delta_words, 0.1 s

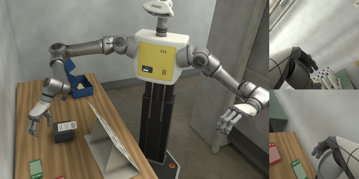R -427 759 871, 1 100 0, -55 0 -83, 66, tips 12 10 134, 26 91 135, 7 92 135, -11 43 71. L 382 568 690, -52 77 -37, 62 64 45, 34, tips 15 -26 134, 25 -76 136, 6 -76 135, -11 -76 131. Base. Camera 1009, 2 50 87, 100 -5 0

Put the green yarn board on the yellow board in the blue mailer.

R left 11 down 25 near 8 cw 7 close 1t500500500i500500500m500500500r500500499 L right 0 tipaway 0 open 1t500499500i500500500 B500500500
